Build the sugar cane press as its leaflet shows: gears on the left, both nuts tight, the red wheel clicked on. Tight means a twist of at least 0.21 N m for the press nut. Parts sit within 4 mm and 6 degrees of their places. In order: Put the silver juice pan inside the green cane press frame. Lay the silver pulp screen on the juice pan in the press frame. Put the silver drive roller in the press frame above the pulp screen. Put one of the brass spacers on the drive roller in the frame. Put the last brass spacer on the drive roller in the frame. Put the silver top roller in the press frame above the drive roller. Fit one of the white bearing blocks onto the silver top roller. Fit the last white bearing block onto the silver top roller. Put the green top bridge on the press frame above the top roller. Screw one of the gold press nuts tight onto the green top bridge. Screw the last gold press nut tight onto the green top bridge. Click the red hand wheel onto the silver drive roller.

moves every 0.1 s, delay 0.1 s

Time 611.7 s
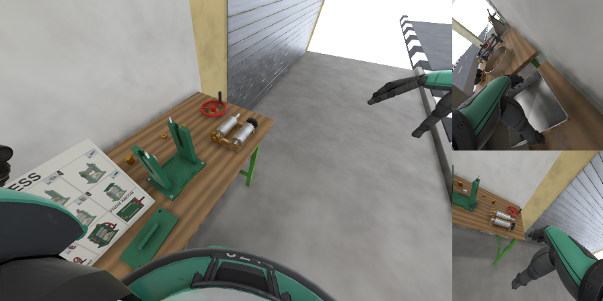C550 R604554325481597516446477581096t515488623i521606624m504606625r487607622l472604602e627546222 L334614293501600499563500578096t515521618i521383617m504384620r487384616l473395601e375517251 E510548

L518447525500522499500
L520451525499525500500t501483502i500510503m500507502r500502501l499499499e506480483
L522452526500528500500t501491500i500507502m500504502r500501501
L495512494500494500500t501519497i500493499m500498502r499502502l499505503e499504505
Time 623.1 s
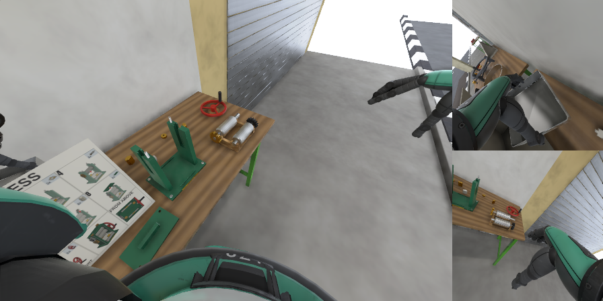C550 R604554325481597516446477581096t515488623i521606624m504606625r487607622l472604602e627546222 L344592306501600499584500554096t515521618i521384617m504384620r488384616l472391599e377506246 E510548

L518460520500529499500t497475506m501510502r501506502e507483482
L519464519500530499500
L520467519501531500500
L520469517501531500500
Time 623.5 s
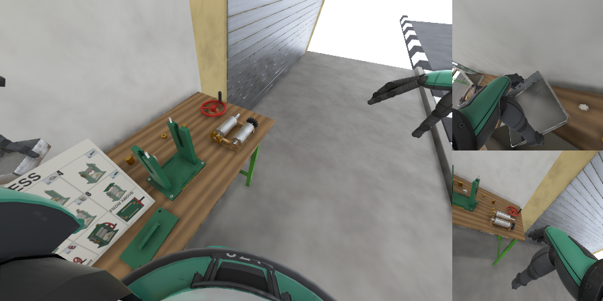C550 R604554325481597516446477581096t515488623i521606624m504606625r487607622l472604602e627546222 L352577313501600498599500516096t514521618i521384617m504384620r488384616l472391599e380500239 E510548

L519470517501531500500
L519472517501531499500
L521473519501531499500
L524476520500531500500t499475506r500506502
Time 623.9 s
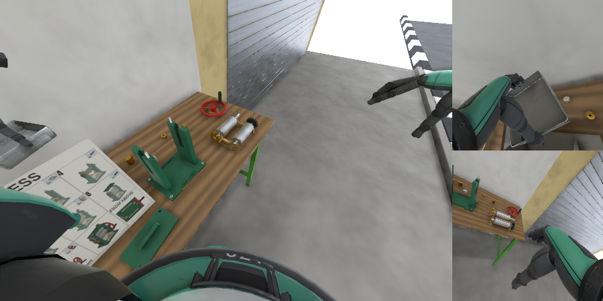C550 R604554325481597516446477581096t515488623i521606624m504606625r487607622l472604602e627546222 L360566321500600499596500473096t514521618i521384617m504384620r488384616l472391599e382496232 E510548

L527479522500531500500
L531483524501532500500
L534486527501531499500
L537491528501530500500
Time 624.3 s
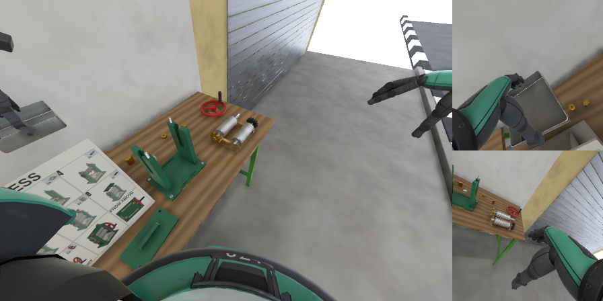C550 R604554325481597516446477581096t515488623i521606624m504606625r487607622l472604602e627546222 L371558330499600499575500434096t514520618i521384617m504384620r488384616l472391599e382497229 E510548

L540495529500529500500t500475506
L541498529500528500500
L541498530501527499500
L540498529501527499500
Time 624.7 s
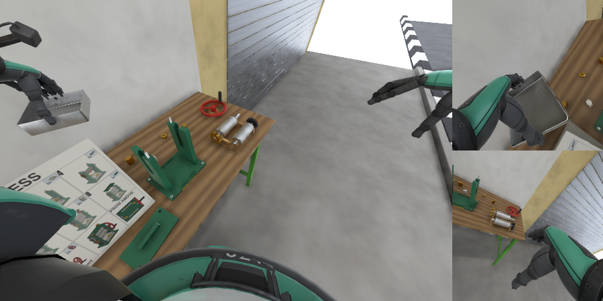C550 R604554325481597516446477581096t515488623i521606624m504606625r487607622l472604602e627546222 L387557341498600499543500410096t515520618i521384617m504384620r488384616l472391599e379503235 E510548

L541498528501526499500
L543499525500525500500
L545499521501524500500
L548499514501521500500
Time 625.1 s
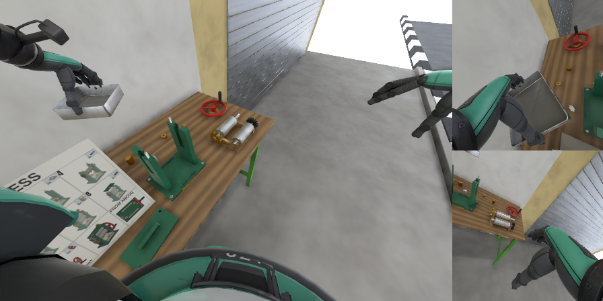C550 R604554325481597516446477581096t515488623i521606624m504606625r487607622l472604602e627546222 L404557352498600499508499400096t515520618i521384617m504384620r488384616l472391599e375512247 E510548

L549498506501517499500
L550498498500513499500
L549498492500510500500
L549498488500507500500
